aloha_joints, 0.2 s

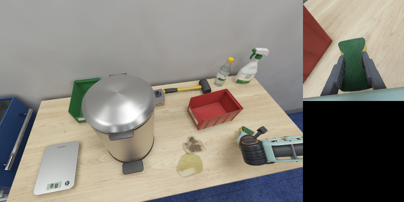R joints 35 89 58 107 42 -91 134, 617 -33 56, 50 -56 -66, -74 -67 0, 34. Torso joints 355. Camera 398 495 749, 59 -11 -80, -18 -98 0
[0.603, 1.556, 1.010, 1.875, 0.726, -1.585, 2.342, 0.42, 0.355]

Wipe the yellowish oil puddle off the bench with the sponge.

[0.548, 1.547, 0.986, 1.935, 0.660, -1.542, 2.311, 0.40, 0.356]
